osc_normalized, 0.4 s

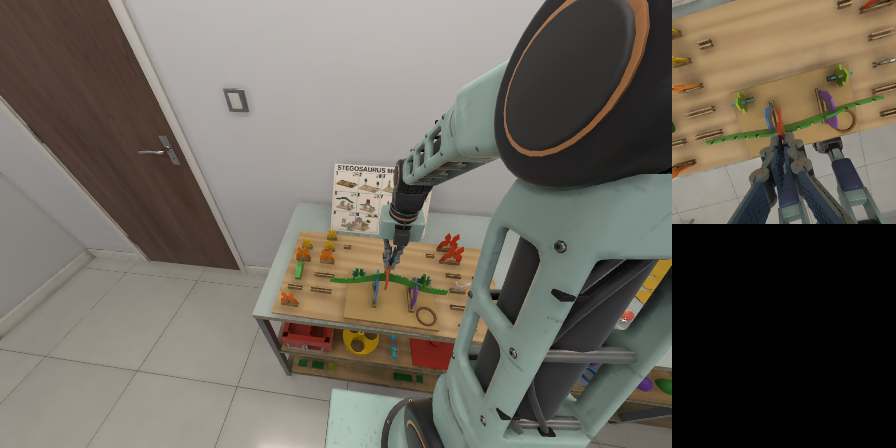R 411 40 220, 1 0 -100, -2 -100 0, 3. Base. Camera 2 145 735, 73 9 -68, 12 -99 0

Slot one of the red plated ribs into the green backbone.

[0.001, 0.000, -0.063, 0.000, 0.000, 0.000, 1.00, 0.000, 0.000, 0.000]
